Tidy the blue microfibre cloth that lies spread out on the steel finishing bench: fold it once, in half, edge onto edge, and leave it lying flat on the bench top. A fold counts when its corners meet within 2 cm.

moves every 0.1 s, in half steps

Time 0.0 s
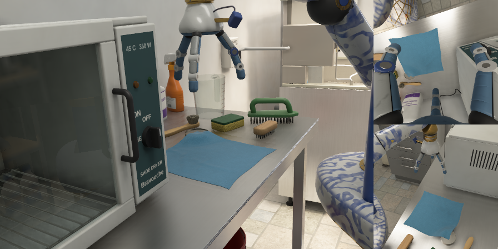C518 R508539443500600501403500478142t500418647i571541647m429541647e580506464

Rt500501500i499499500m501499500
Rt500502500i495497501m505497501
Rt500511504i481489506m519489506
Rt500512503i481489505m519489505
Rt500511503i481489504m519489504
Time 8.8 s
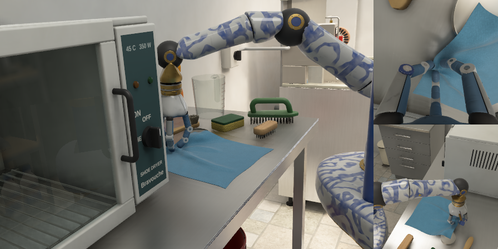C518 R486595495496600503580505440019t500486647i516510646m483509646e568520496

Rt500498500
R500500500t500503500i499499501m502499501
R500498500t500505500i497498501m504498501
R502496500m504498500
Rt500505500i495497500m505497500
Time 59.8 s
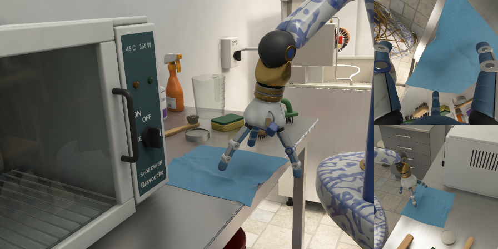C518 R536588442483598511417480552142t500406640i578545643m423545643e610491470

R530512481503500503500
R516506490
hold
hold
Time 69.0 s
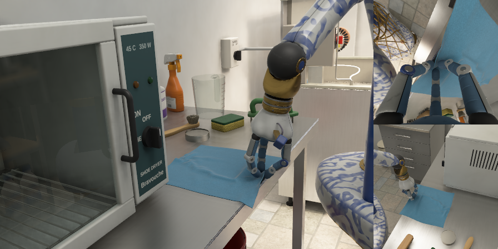C518 R538594441483598511417479552010t500488647i512507647m488507647e609491470

R496502501494500493500
R495504503491500486500
R495502503493500489500
R498500502497500495500
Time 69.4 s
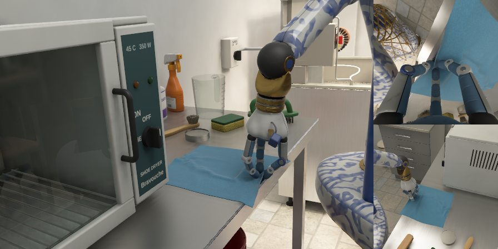C518 R537594441489599507416487553010t500488647i512507647m488507647e606492471

hold
R500500500
Rt500506499i497498500m503498500
hold
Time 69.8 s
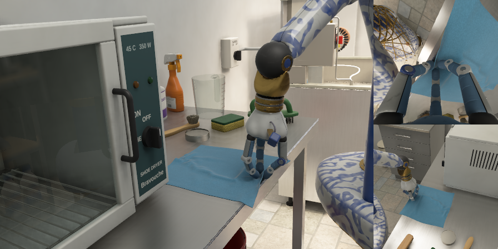C518 R537594441490599506416488553010t500488647i512507647m488507647e606492471

hold
hold
hold
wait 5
R497490503493500487500
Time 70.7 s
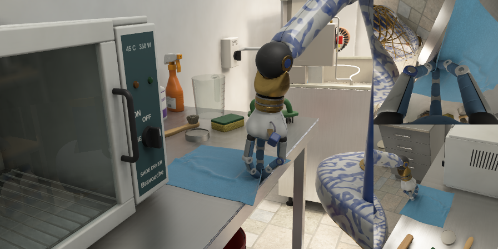C518 R537594441491599506416489553005t500492647i510506647m490506647e606492471

R493480506484500475500
R486480509480500468500
R480484513480500468500
R473488516478500468500
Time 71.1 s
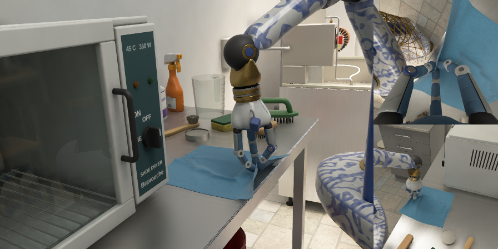C518 R535590443513599492417516553004t500492647i510506647m490506647e597495474

R470492519478500466500
R466498522480500466500
R468504522480500468500
R481504515487500480500
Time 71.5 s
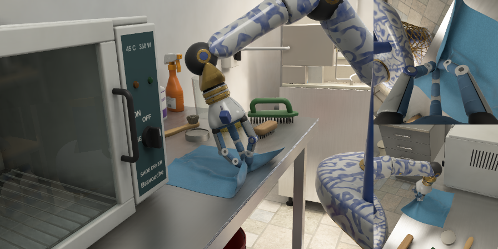C518 R529589447536591477424542549004t500492647i510506647m490506647e582504480

R493502506
hold
hold
hold
hold
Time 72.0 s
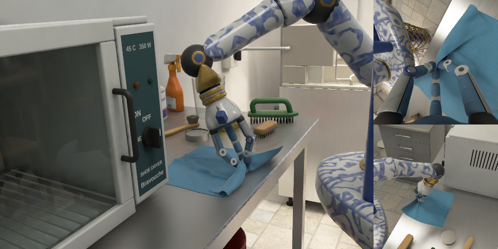C518 R528589447537590477424544549004t500492647i510506647m490506647e579506481

R486500509491502488500
R471502519482506473500
R464510523481508470500
R470514521484506473500
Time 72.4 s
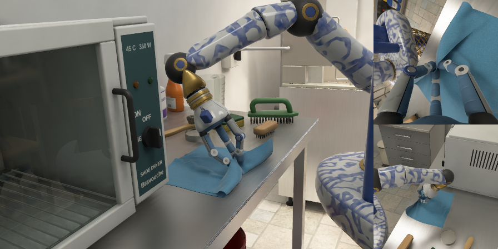C518 R524590450548581467433559546004t500492647i510506647m490506647e570515485

R483512514488502484500
hold
R500500502500500498500
hold
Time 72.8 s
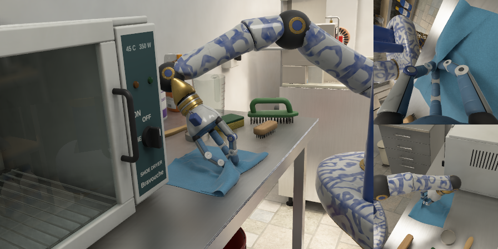C518 R522591452554575462438566544004t500492647i510506647m490506647e565521486

R500500500
R500500500
R489502507501500504500
R475504516504498507500
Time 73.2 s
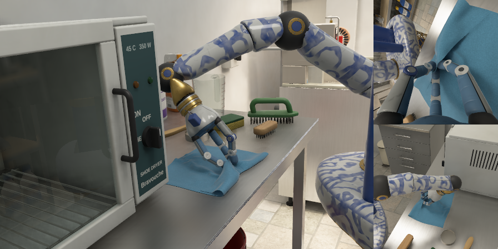C518 R521591452553576463438565544004t500492647i510506647m490506647e565521486

R466502520507496511500
R462502523509496510500
R462498523509496510500
R464498521507498511500
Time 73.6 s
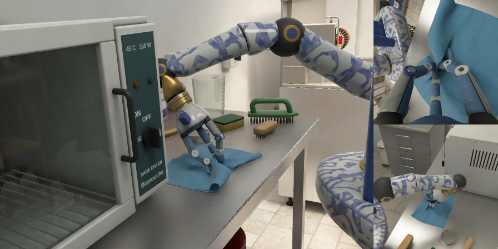C518 R514592457549581467433559545004t500492647i510506647m490506647e562526485

R478498513504498509500
hold
hold
hold
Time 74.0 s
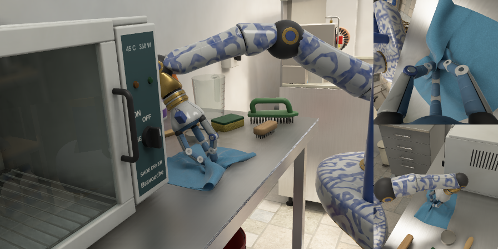C518 R510592459545584470429554546004t500492647i510506647m490506647e561526485

hold
R502492500
R502486500
R500484500
R495486503502500502500
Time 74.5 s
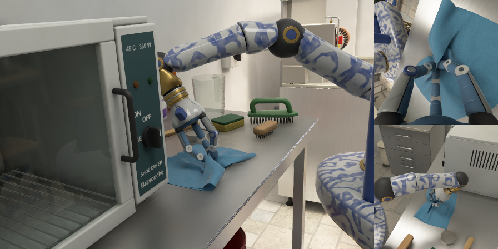C518 R510589459545584470429554546004t500492647i510506647m490506647e562526485

R489490507503500503500
R486494509503500505500
R484498510504500507500
R484498510503500505500
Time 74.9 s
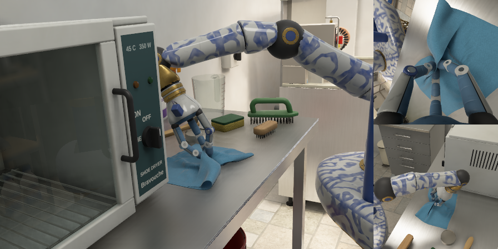C518 R507588461542586472427550547004t500492647i510506647m490506647e561526485

R491498506503500503500
hold
hold
R500500500
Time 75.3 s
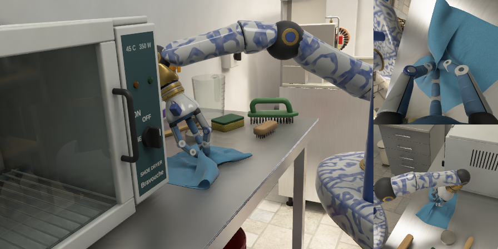C518 R505588462541587473427548548004t500492647i510506647m490506647e561527484

R502500500500500498500
R509502494497500495500
R518506488494500491500
R524508486493500489500
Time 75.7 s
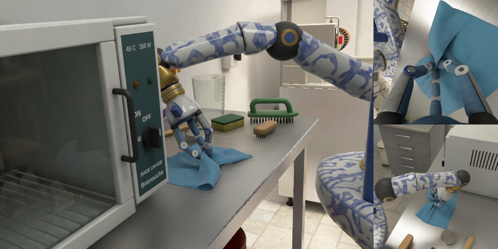C518 R507589461544585471429552547004t500492647i510506647m490506647e561527485

R525506484494500491500
R527504484494500493500
R525504486496500493500
R515502493
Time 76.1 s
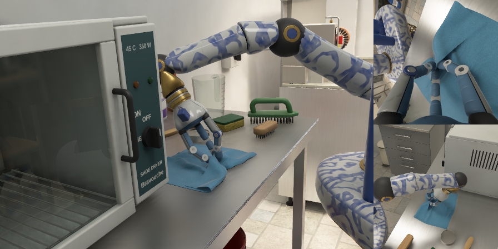C518 R513590457549581468432558545004t500492647i510506647m490506647e562525485

hold
hold
hold
R503490497
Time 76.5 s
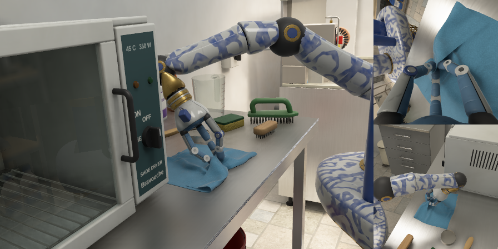C518 R514590457549581468432559544004t500492647i510506647m490506647e562525485

R507480494501500504500
R507474494
R505476497501500504500
R504486499
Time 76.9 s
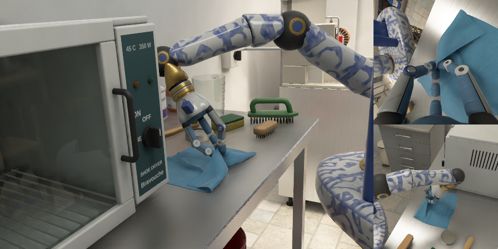C518 R515585456547583469431556545004t500492647i510506647m490506647e565521485

hold
hold
hold
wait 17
R502510500499500496500
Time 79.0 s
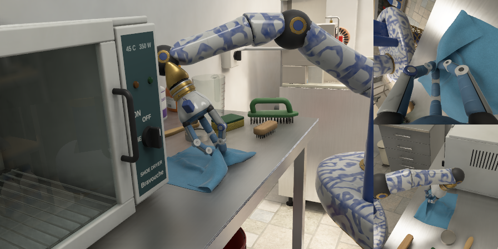C518 R515585456547583469431556545004t500492647i510506647m490506647e565520485

R503520497496500491500
R507524494495500489500
R511522495493500489500
R509514496
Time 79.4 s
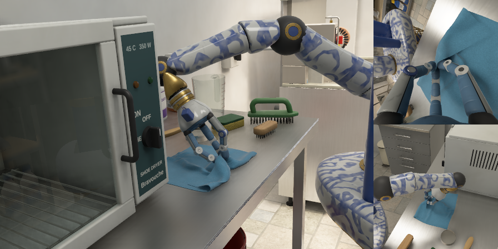C518 R517589455553578466435563543004t500492647i510506647m490506647e563524485

R502506500497500497500
hold
R500498500
hold
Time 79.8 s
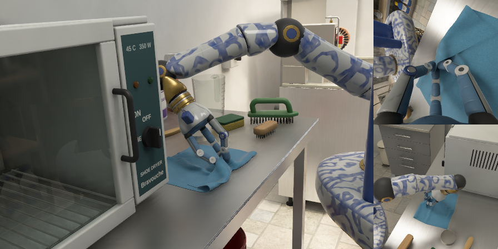C518 R517590455554576465436564542004t500492647i510506647m490506647e562525486

hold
R498488500503498503500
R497476503506498507500
R491472506506500509500
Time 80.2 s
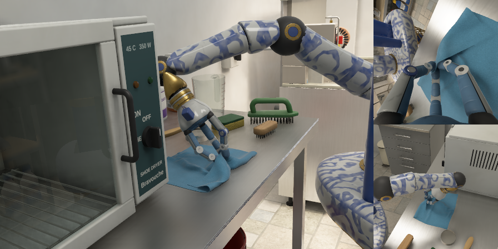C518 R517587455552579467434562543004t500492647i510506647m490506647e563524485

R486476509504500509500
R482480512504500509500
R479486515506500509500
R475494516506500509500
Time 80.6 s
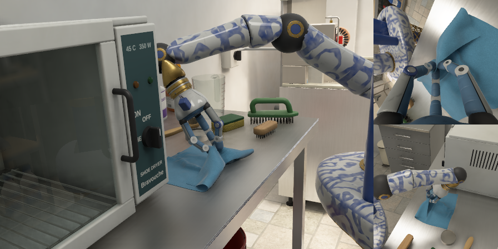C518 R513584457547583470430556545004t500492647i510506647m490506647e563523484

R475500516506500509500
R484502510
hold
R500500500
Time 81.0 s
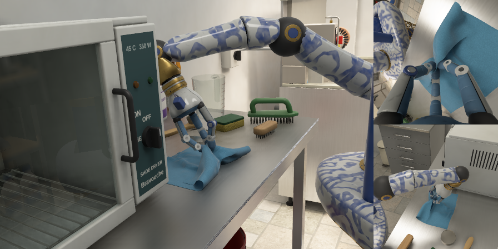C518 R509584460544586472428552546004t500492647i510506647m490506647e562525484

hold
hold
hold
R489500507503500505500
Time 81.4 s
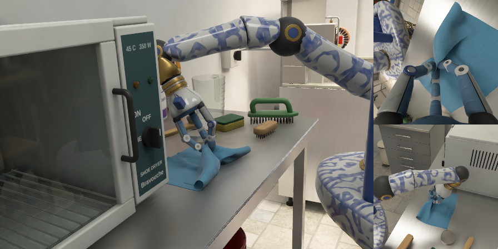C518 R508584460543586473428551547004t500492647i510506647m490506647e562524484

R479502515504500509500
R473502518507502511500
R475502516507502511500
R484502510504500507500
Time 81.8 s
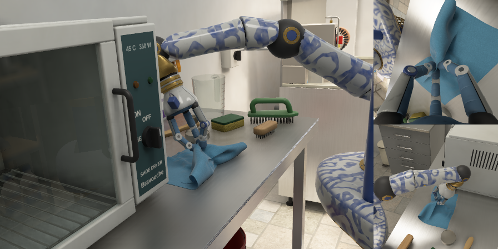C518 R503584464536590476425544549004t500492647i510506647m490506647e561526484

hold
hold
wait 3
R498506500502500502500
R496512501
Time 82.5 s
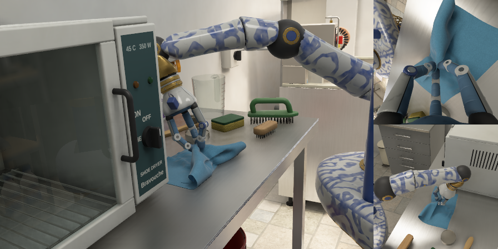C518 R502585464536591477424542549004t500492647i510506647m490506647e561526483

R497518503502500502500
R497522503501500504500
R497520503501500504500
R497516503
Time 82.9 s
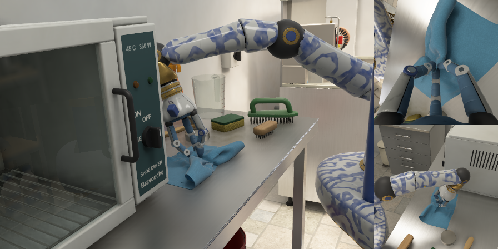C518 R502589464534591478423541550004t500492647i510506647m490506647e561526484

R498514502502500502500
R500510502
R500504500
hold
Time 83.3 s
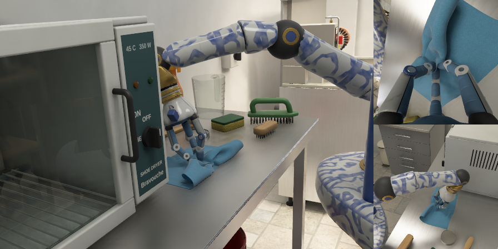C518 R501591465533592479423540550004t500492647i510506647m490506647e561526484

hold
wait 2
Rt500496500i508504499m492504499
hold
Ri508504499m492505499
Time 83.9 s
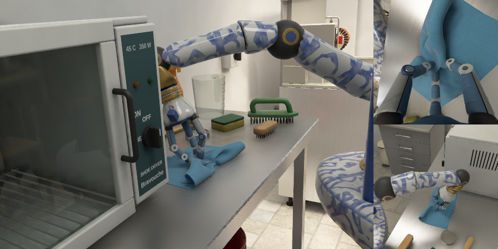C518 R501591465533592479423540550015t500489647i515509646m485509646e561526484

Ri509505501m491505501
hold
hold
R500500500i502501500m498501500
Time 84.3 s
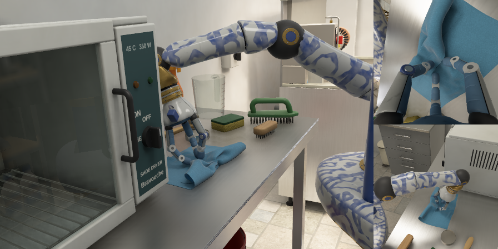C518 R501591465533592479423540550026t500488647i522513647m478513647e561526484

hold
hold
hold
R495498503500500502500
R490498509501502504500
